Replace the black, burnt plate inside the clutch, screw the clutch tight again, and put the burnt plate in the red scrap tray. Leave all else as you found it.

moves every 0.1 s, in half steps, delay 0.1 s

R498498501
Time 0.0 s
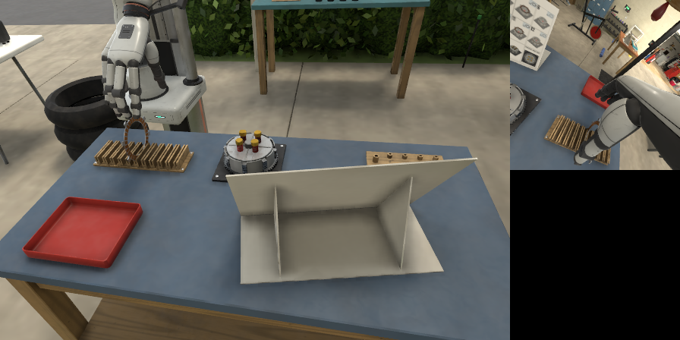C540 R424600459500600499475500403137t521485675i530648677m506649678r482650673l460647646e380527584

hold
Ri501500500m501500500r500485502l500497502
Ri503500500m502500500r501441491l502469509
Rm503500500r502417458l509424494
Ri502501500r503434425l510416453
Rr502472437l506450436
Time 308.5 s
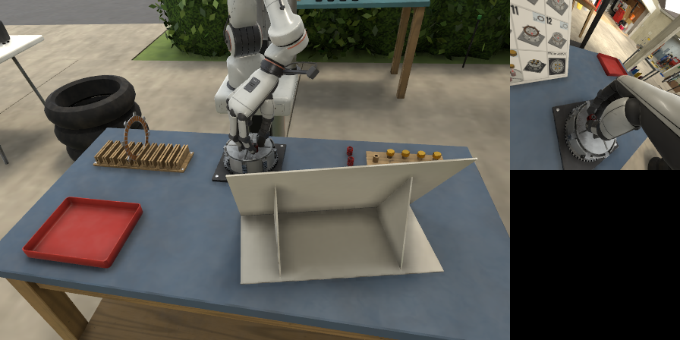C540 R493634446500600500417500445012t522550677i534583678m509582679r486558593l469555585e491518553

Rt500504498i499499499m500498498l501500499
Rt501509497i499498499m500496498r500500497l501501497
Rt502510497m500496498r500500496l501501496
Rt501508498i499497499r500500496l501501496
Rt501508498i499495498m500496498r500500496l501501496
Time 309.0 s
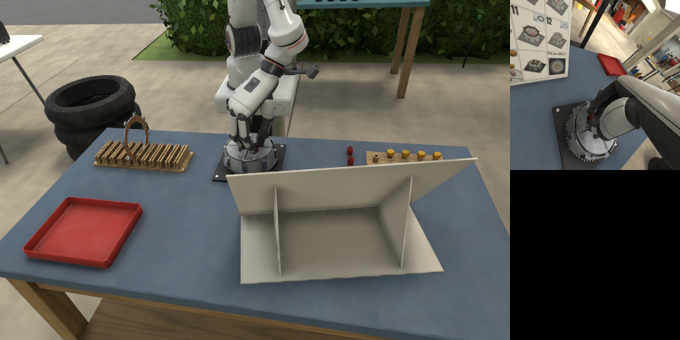C540 R493634446500600500417500445009t521551676i534583678m509581678r486558590l470556581e491518553

Rr500500496l501501497
Rr500501496l500501497
Rt502509498r499501496l500500497
Rm500495499r499501496l500501497
Rr500501496l500501497
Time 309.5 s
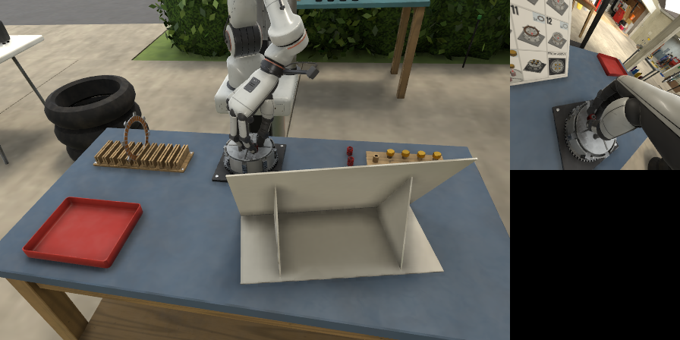C540 R493634446500600500417500445009t521552676i534582678m509581678r486558584l470557576e491518553

R499496502t502509497m500495498r500501497l500501497
R500494500i499495498r500502498l500501498
R500488500t501510497
R499482502r499502499
R499478502t502511497i499494499
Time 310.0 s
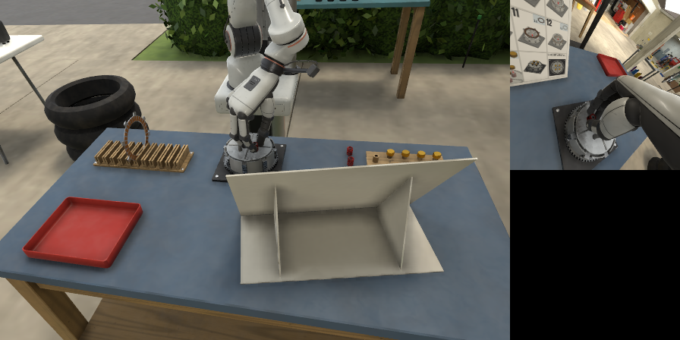C540 R493633445500600500417500445008t521552676i534582678m509580678r486560580l469559572e491517554

R499478502t502509497i499495498
R498480501i499495498
R498478501
R502474499
R511470497
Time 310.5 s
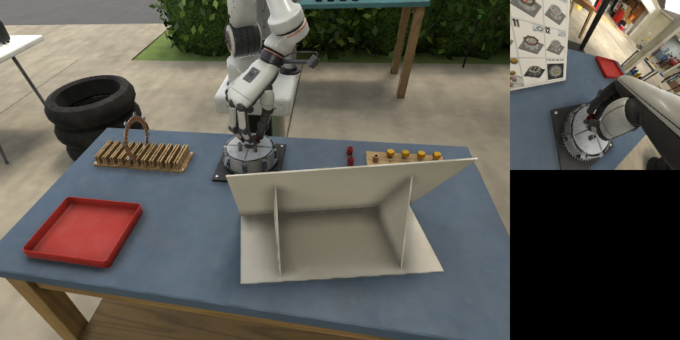C540 R493627446500600500417500445008t522552676i534583678m509580678r485561580l469559572e490517556

R530474490
R552486480
R574498470t502510497i499494498
R588506466t502511497
R597512465
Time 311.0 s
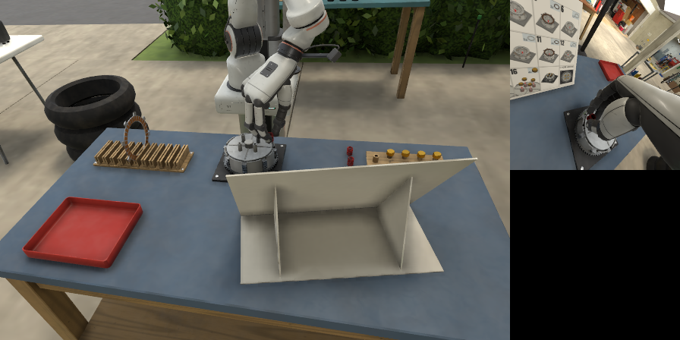C540 R506623440500600500417499445008t522552676i534582678m509580678r485561580l469559572e493518552

R595518464i498494498
R593524464
R590526465
R592528465
R592528465
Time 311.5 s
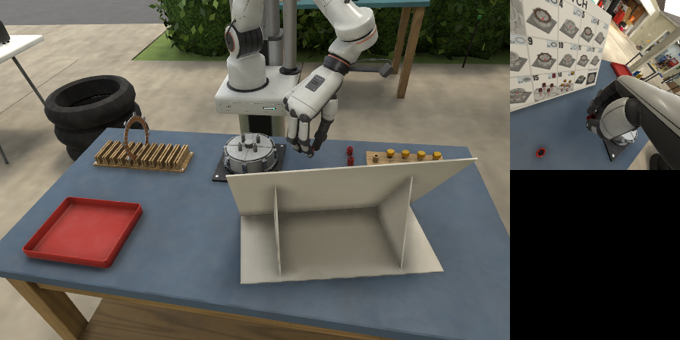C540 R532629429499600500416499445008t522552676i534583678m509580678r485561580l469559572e507526536

R590530465
R588534466
R569544473
R543554484
R519554493
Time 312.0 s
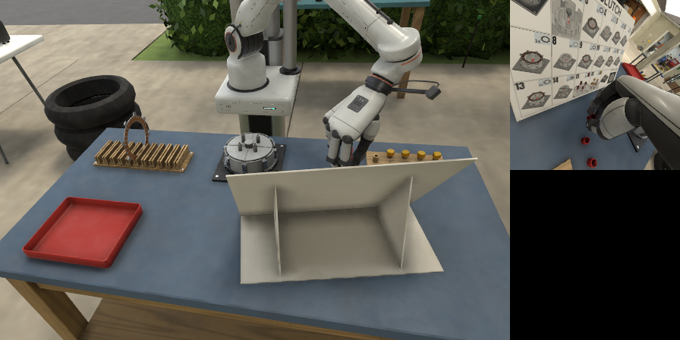C540 R555640420499600501417499445008t522552676i534583678m509580678r485561580l469559572e521540522

R502542499
R498526501
hold
hold
hold
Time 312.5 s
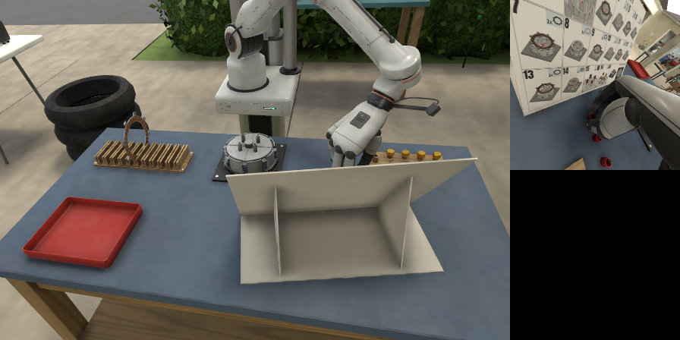C540 R556648419500600500417500445008t522552676i534583678m509580678r485561580l469559572e524545519

hold
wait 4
R497500503
R497504503
R497506503
R497506503
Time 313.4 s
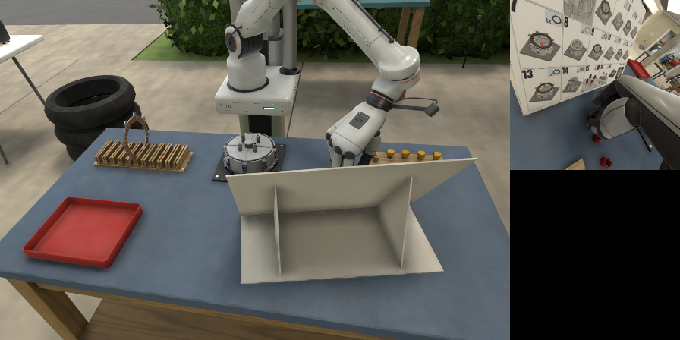C540 R556649419500600500417500445008t522552676i534583678m509580678r485561580l469559572e524544519

R497504503
R498504501
R499498502
hold
hold
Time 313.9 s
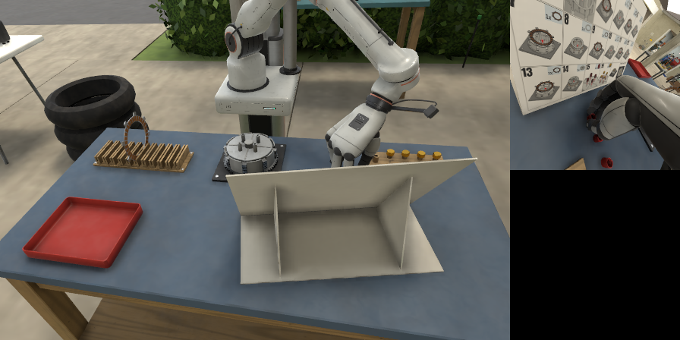C540 R556650420500600500417500445008t522552676i534583678m509580678r485561580l469559572e524545519

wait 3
Rt502510497
Rt501505499i500497499m500498499
Rt500499500i500501500m500501500
hold
Rt500499500i500502500m500502500
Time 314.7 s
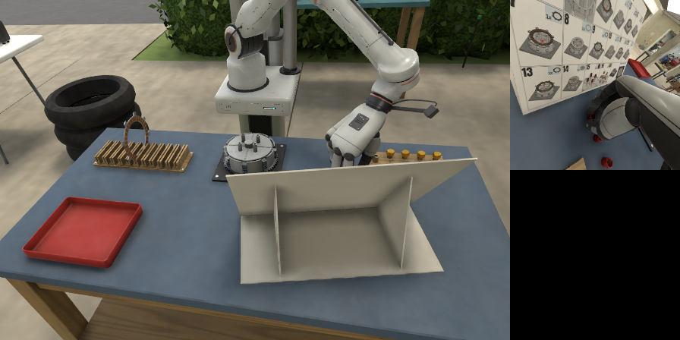C540 R556650420500600500417500445011t522551676i534584678m509581678r485561580l469559572e524545519

Rt500498500i500502500m500502500
Rt500497500i500503500m500504500
Rt500497500i500503500m500504500
Rt500497500m500505500r500500504l500499502
Rr500499506l501497507
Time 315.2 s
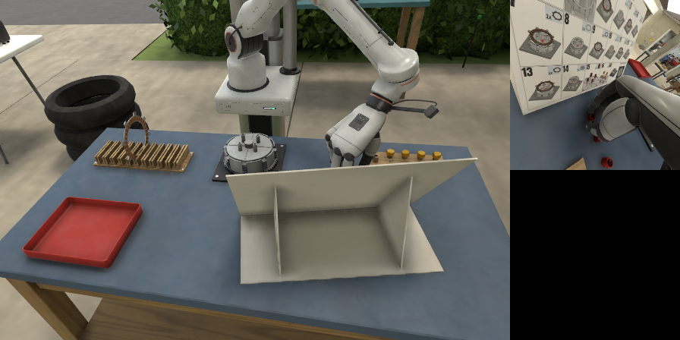C540 R556650420500600500417500445018t521547676i534588678m509585678r485561580l469559572e524545519

Rt500498500r500497510l501498505
R498488501r500498505l502497505
R498474501r500500503l501498504
R498458501r500500503
R499448502l500500503
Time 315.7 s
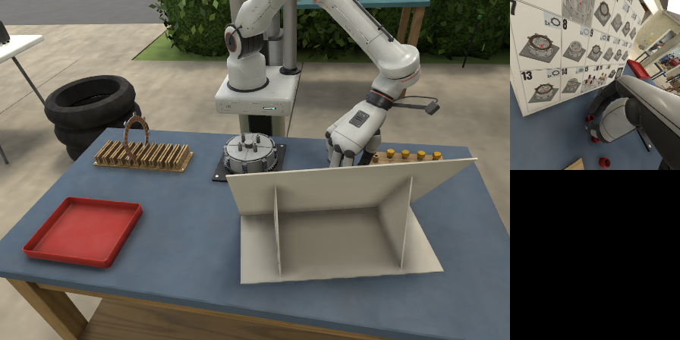C540 R556647419500600500417500445022t521545676i534588678m509588678r486559590l470555581e524544520

R499448502r500500502
R499456502r500499502l501501502
R499472504
R497488503
Rl500500501
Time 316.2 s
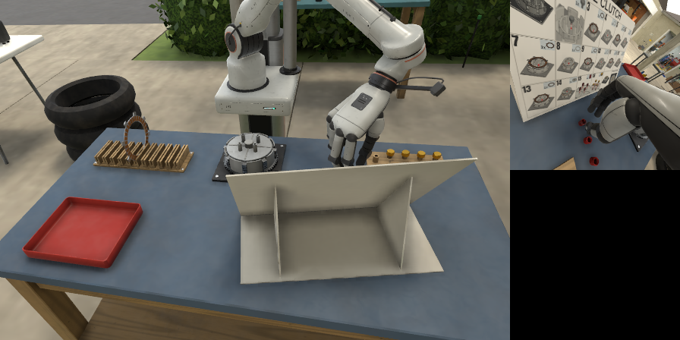C540 R556636420500600500417500445022t521545676i534588678m509588678r486557593l470555584e522541522

hold
R499498502
Rt500497501i500504502m500499499
Rt499484503i498520504m499489491
Rt499463503i497540503m498474464
Rt501455500i494548498m499477445
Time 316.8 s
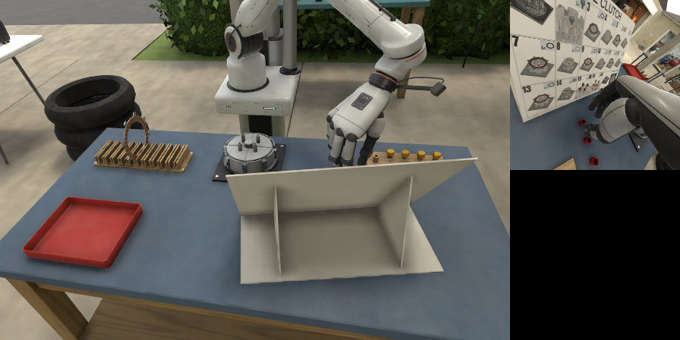C540 R556636420500600500417500445036t521534679i533603681m508579670r486557593l470555585e522541522

Rt501458496i490537494m501490446
Ri491518495
Rm501501488
Rm500500496
Rt500503501m500500498
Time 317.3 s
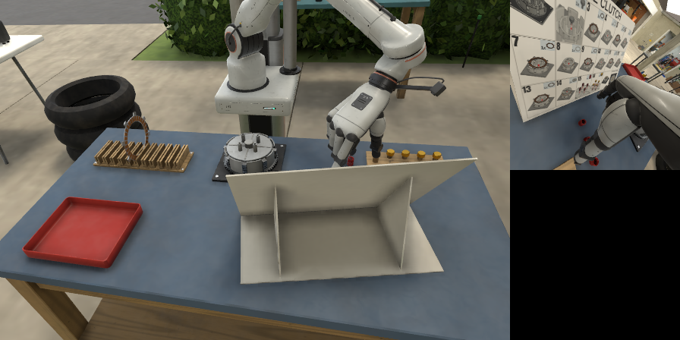C540 R556636420500600500417500445099t521485675i522648676m509562607r486557593l470555585e522541522

R499484502500498500500t500510501i500495501
R497466503500496500500t500515501i500489502
R487448509500490500500t500512500i500488501
R470442516500480500500t500510499i500487500
R442452526500474500500t500512500i500488500
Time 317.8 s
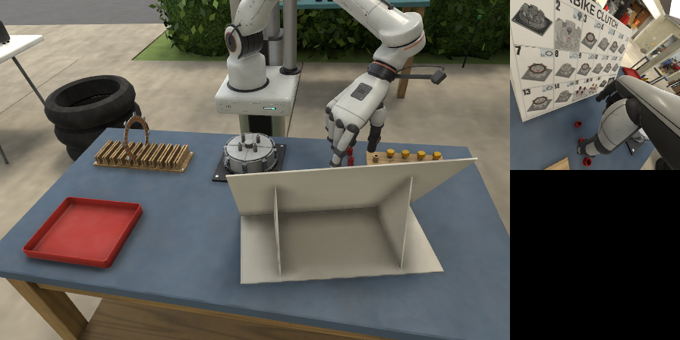C540 R554629421500600500420500440076t522501677i522635678m509562606r486557593l470555585e520538524

R417474537500470500500t500514500i500488500
R402490545501468498500t500514500i500487500
R400494547501468498500t500511500i500488500
R397494548500468500500t500510500i500488500
R397496548500468500500t500509500i500488500
